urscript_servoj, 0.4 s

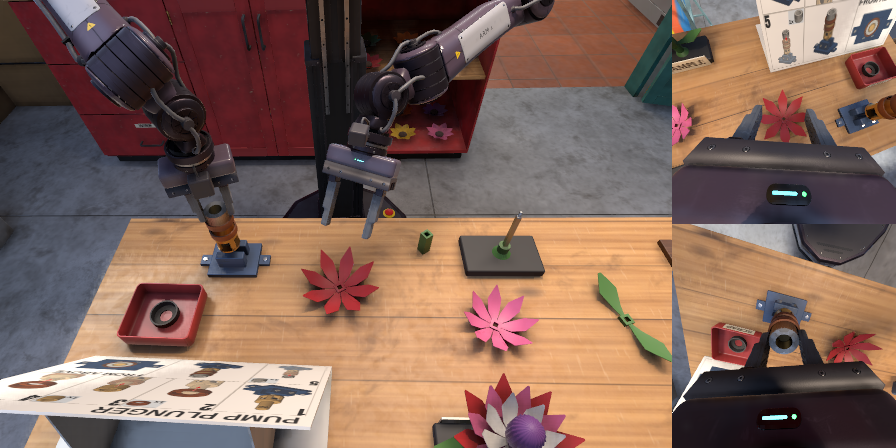R joints 55 49 -78 90 -74 -22 111, 450 -247 161, 0 0 -100, -24 97 0, 40. L joints 20 23 -55 95 -13 -50 -133, 517 -19 177, 56 -31 -77, -47 -88 0, 61. Torso joints 900. Base. Camera 927 -46 678, -64 1 -77, 6 100 -4
servoj([0.9556, 0.8492, -1.3577, 1.5665, -1.2953, -0.3919, 1.9447]) # right
rq_move(163) # right
servoj([0.3486, 0.4046, -0.9599, 1.6497, -0.2304, -0.8783, -2.3195]) # left
rq_move(113) # left
set_torso([0.900])
set_base([0.000, 0.000, 0.0000])

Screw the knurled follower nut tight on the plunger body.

servoj([0.8674, 0.8298, -1.2278, 1.5514, -1.3504, -0.4528, 2.7767]) # right
rq_move(131) # right
set_base([0.000, 0.000, 0.0001])
